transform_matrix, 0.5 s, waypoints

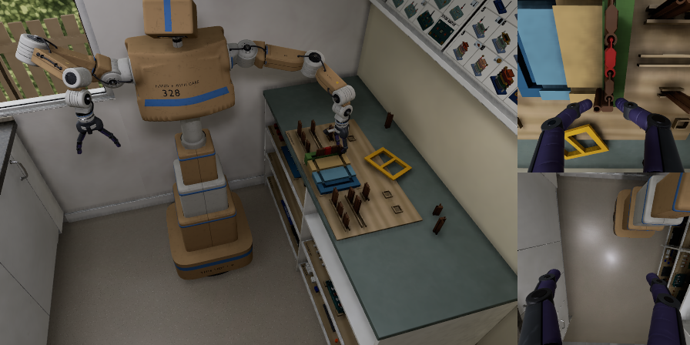R 255 -380 339, 0 0 -100, 0 100 0, 126, tips 0 -74 146, 0 74 147. L 279 675 100, 0 12 -99, -100 -4 -1, 34, tips 0 26 146, 0 -25 147. Base. Camera 1522 -66 1390, -67 18 -72, 26 96 -1
right matrix: -1.000 0.000 -0.002 0.255 0.000 1.000 0.000 -0.380 0.002 0.000 -1.000 0.339; gripper: 0.126; thumb: 0.000 -0.074 0.146; index: 0.000 0.074 0.147
left matrix: 0.037 -0.999 0.001 0.279 -0.992 -0.037 0.119 0.675 -0.119 -0.005 -0.993 0.100; gripper: 0.034; thumb: 0.000 0.026 0.146; index: 0.000 -0.025 0.147
base: 0.000 0.000 0.000

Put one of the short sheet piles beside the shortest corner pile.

right matrix: -1.000 0.000 -0.001 0.255 0.000 1.000 0.001 -0.380 0.001 0.001 -1.000 0.339
left matrix: 0.037 -0.999 0.001 0.279 -0.992 -0.037 0.119 0.674 -0.119 -0.005 -0.993 0.108; gripper: 0.040; thumb: 0.000 0.029 0.146; index: 0.000 -0.028 0.147
